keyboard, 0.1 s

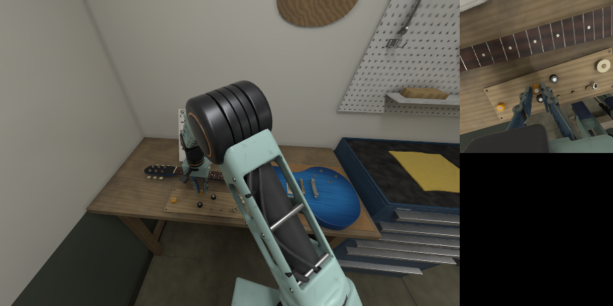R -129 618 439, 0 100 0, 99 0 -15, 23. Base. Head 15 42. Camera 688, 0 67 74, 100 0 0

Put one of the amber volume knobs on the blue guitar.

> d1 r12 x5
